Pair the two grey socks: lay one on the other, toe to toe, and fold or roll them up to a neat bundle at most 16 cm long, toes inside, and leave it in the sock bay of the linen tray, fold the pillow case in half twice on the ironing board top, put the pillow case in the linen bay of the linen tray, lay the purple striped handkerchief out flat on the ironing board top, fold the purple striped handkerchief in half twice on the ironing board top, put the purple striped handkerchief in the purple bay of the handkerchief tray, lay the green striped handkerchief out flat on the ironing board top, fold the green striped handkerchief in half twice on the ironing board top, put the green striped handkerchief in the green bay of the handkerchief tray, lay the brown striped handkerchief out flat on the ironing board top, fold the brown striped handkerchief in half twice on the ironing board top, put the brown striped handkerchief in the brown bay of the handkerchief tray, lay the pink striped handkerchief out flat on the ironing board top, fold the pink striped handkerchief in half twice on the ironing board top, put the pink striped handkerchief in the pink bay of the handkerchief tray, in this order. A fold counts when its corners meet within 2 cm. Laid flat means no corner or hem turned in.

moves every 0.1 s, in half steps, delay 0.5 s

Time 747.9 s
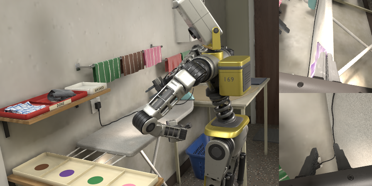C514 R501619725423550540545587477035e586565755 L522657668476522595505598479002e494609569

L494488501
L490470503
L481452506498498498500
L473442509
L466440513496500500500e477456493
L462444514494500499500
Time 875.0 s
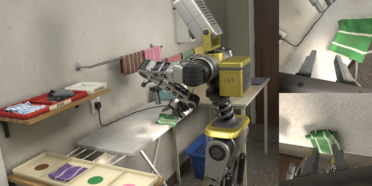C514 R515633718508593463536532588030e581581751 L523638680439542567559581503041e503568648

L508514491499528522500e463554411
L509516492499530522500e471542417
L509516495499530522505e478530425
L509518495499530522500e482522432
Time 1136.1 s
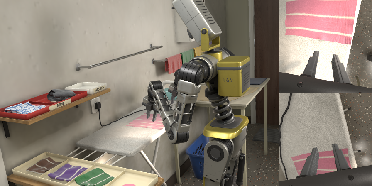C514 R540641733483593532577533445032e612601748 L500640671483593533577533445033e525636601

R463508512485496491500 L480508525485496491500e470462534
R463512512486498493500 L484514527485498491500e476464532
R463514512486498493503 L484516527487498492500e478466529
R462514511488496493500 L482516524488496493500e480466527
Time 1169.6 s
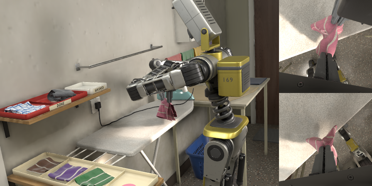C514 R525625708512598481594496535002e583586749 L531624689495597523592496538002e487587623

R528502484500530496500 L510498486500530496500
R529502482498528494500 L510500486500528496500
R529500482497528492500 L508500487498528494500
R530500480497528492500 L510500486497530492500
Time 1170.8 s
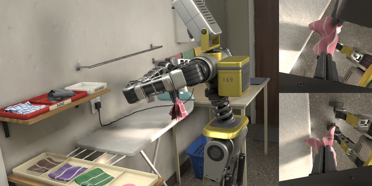C514 R545624698508596474594484469002e599586753 L538622680522596517595484472002e483588615

hold
hold
hold
hold
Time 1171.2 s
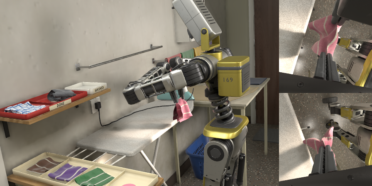C514 R551624695507595471585479452002e603586754 L540622677528595511587480455002e483589615

hold
hold
hold
hold
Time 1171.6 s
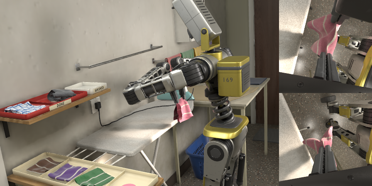C514 R551624694507595471584478451002e603586754 L540623677529595510586479453002e483589615

hold
hold
hold
R509504499498500497500 L505506497498500497500
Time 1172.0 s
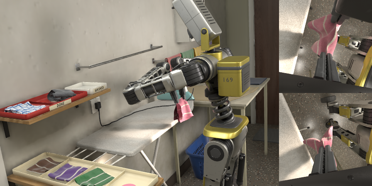C514 R551624694507595471584478451002e603586754 L540623677528595510586479453002e483589615

R515508497496500493500 L512512492496500493500
R516516499493500490500 L513520491495500489500
R513524499493500485500 L513526491494500487500
R509528499494500487500 L508532495493500490500
R506530501495500492500 L503534498496500493500
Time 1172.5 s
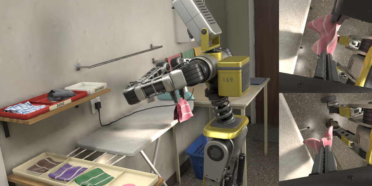C514 R552624694508595470584477451002e604586754 L540623677529595509586478454002e483590615

R501532502496500493500 L502532499497500495500
R498534501497500495500 L498532501498500497500
R491530504500500500500 L492530505
R484524508502500503500 L484526508
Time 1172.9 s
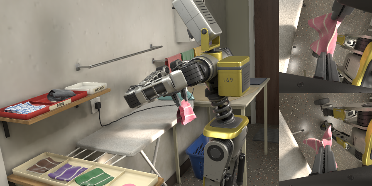C514 R555629694517592465582467452002e605589753 L543629675537593505584469455002e484594613

R477516512 L477518512
R473510513502500503500 L474510515499500498500
R470506512 L474506515498500497500
R470502512 L471504514498500497500
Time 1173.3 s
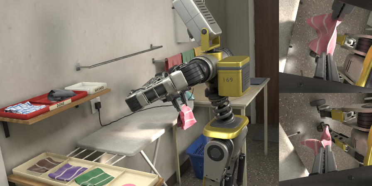C514 R554636694520591463581464453002e605592752 L542636676540592504583466455002e486598612

R470502512 L469502515498500497500
R471502514 L469502515498500497500
R471502514 L472502511497500495500
R470502512499498498500 L473500510496498493500
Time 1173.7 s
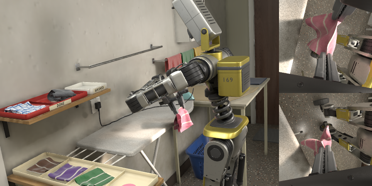C514 R549639697518592465581466453002e602593751 L537639678541591503582465456002e486598611

R470502512498496497500 L473500510495496492500
R472500511 L472498508495496492500
R478500510499498498500 L478498507496496493500
R484498505499498498500 L488500503497498495500
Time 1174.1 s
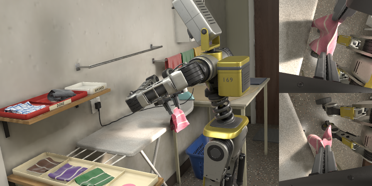C514 R542639700518592465581466453002e597594750 L530639681544590501581461456002e486598612

R492498503 L495500503
L498500501
hold
hold
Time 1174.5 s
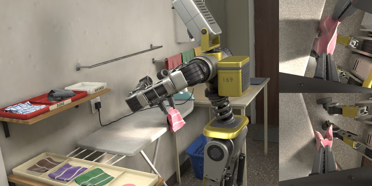C514 R536639702520591464582464455002e592594749 L525639683549587499580455461002e486598613

hold
hold
hold
L499502498
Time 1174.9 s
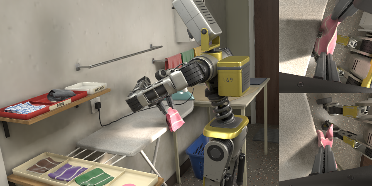C514 R535639703521591464582463456002e591594749 L524639684550587499579454461002e486597613

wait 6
R494500502499498498500e490492499 L495498503498498497500
R486500504498496497500 L489496505496496493500
R478500507498494494500 L480498506495496492500
R475500509498494494500 L476498506495496489500
R474500507497494495500 L476498506494494487500
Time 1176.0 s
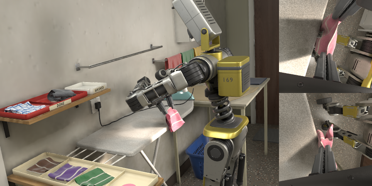C514 R535639703521591464582463456002e591594749 L524639684550587499579454461002e486598613

R474500507497492495500 L478498502494492487500
R474502507497490495500 L481502503495490489500
R473504506500490496500 L482506505495488492500
R473506506500490496500 L482508505496488493500
